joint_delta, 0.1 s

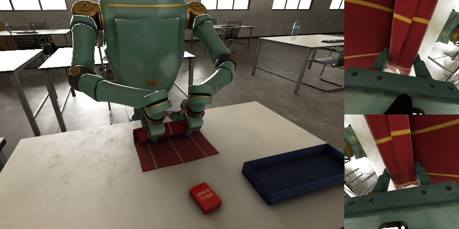R joints 62 12 -70 70 126 -133 13, 415 -67 37, -51 0 -86, 86 1 -51, 54. L joints 61 13 -69 71 127 -134 14, 416 73 39, -51 -1 -86, -86 0 51, 54. Torso joints 302. Base. Camera 1029 -187 461, -83 27 -48, 31 95 0

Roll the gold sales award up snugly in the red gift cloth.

R515476483427566469491497 L518474480421572467490497 B500500500
